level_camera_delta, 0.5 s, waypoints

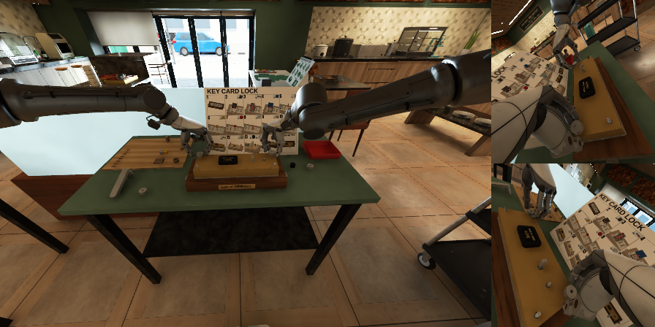R 100 346 521, 1 100 -1, -59 2 81, 33, tips 14 26 135, 26 75 135, 7 75 135, -11 44 71. L -174 346 510, 0 100 1, -92 0 -38, 33, tips 15 -26 134, 26 -75 136, 7 -75 136, -11 -44 71. Base. Camera 443, 0 62 79, 100 0 0

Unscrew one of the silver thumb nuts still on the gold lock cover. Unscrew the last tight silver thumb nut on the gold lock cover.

R500500501502603500499t500500500i500500500m499500500r500500500 L503499500499603500501t500501500i500500500m500501500r500500500 B500500500
